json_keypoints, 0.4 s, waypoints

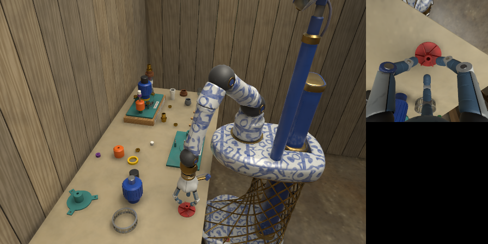R 312 323 69, 0 0 -100, 8 100 0, 43, tips 0 -30 147, 26 15 146, -26 15 146. Base. Camera 247 1114 1042, 10 -81 -57, -99 -14 3
{"arm": {"points": [312.1, 323.2, 189.4, 309.4, 291.0, 69.6, 314.6, 354.3, 69.3], "thumb": [0.0, -29.7, 146.7], "index": [25.6, 14.9, 146.4], "middle": [-25.8, 15.1, 146.4]}, "base": [0.0, 0.0, 0.000]}

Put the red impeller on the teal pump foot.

{"arm": {"points": [311.8, 325.3, 147.6, 310.0, 293.7, 27.4, 314.2, 358.0, 27.7], "thumb": [0.0, -30.0, 146.1], "index": [26.3, 15.3, 146.7], "middle": [-26.4, 15.4, 146.7]}}
